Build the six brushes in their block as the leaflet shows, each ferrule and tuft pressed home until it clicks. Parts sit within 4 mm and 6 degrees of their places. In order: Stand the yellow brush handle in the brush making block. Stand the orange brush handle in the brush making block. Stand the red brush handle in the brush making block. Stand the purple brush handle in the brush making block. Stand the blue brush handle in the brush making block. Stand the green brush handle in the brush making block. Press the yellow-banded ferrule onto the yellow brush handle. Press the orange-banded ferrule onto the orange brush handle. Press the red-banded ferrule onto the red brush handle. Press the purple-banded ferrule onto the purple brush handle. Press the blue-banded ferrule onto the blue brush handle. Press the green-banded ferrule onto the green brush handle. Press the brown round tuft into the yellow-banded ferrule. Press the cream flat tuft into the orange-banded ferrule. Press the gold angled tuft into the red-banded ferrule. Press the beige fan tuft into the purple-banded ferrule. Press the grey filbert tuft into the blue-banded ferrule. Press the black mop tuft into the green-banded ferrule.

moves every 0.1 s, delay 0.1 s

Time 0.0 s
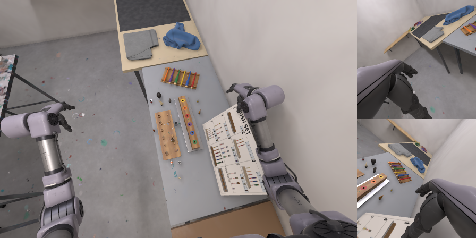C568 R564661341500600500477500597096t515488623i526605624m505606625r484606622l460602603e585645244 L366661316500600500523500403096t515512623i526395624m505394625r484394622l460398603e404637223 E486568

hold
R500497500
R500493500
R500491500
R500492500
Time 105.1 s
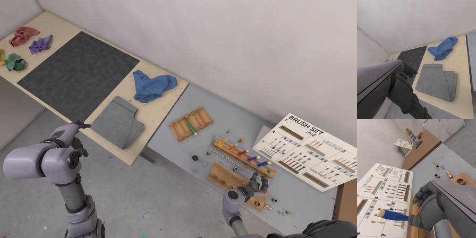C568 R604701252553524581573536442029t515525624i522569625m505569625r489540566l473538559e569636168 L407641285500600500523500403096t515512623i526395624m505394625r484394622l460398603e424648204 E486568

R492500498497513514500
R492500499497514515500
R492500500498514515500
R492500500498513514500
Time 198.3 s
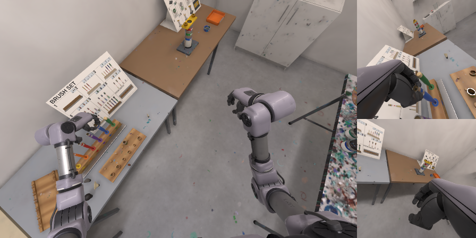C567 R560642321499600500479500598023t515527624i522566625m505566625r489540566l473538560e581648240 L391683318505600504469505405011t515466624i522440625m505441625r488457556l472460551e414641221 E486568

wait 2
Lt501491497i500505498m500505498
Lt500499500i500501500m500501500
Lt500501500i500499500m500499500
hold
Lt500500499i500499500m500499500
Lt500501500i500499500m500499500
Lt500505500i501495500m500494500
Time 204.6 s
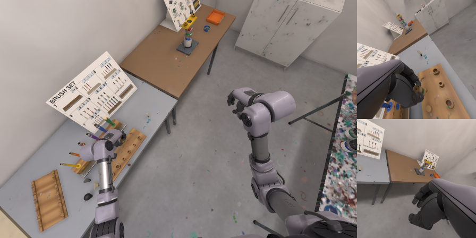C568 R560642321499600500479500598023t515527624i522566625m505566625r489540566l473538560e581648240 L419706304500600500467500406014t515468624i522439625m505441625r488459558l473461553e438652208 E486568

L482456521500512499500t501481494i499510497m500510496r500499499l500499499
L479456526501515499500l500499499
L477459528501516499500
L476463531500517499500
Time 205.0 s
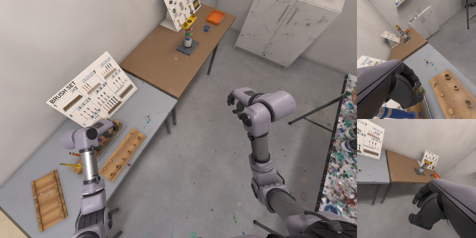C568 R560642321499600500479500598023t515527624i522566625m505566625r489540566l473538560e581648240 L412689312500600501451501413013t515468624i522439625m505441626r488458556l472460551e427647218 E486568

L475469533500518499500
L478479530501516499500
L482490526501513499500
L489501518500509499500
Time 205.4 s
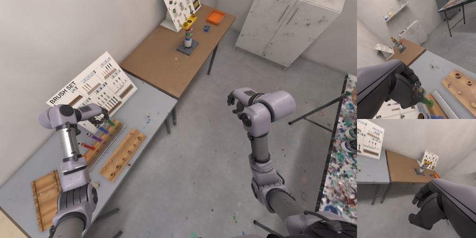C567 R560642322499600500479500598023t515527624i522566625m505566625r489540566l473538560e581649240 L402676325502600501431502427013t514468624i522439625m505441626r488457556l472460551e417635237 E486568

L496508509
L500510502
hold
hold
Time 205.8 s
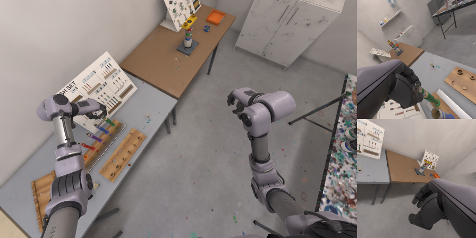C567 R560642321499600500479500598023t515527624i522566625m505566625r489540566l473538560e581649240 L399678330503600501426503433013t514468624i522439625m505441626r488457556l472460551e416628246 E486568

hold
L500500499500500501500
hold
L500501500501500500500
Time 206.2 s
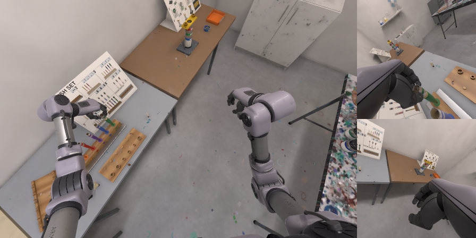C568 R560642321499600500479500598023t515527624i522566625m505566625r489540566l473538560e581648240 L399678330502600501426502433013t514468624i522439625m505441626r488457556l472460551e416628246 E486568

L500502500502500500500
L500503500
L500503500
L500503501
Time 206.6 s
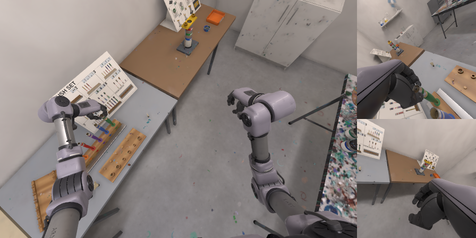C568 R560642321499600500479500598023t515527624i522566625m505566625r489540566l473538560e581648240 L399679330502600503426503433013t514468624i522439625m505441626r488457556l472460551e416629245 E486568

L500504501
L500505500
L500504500
L500504500
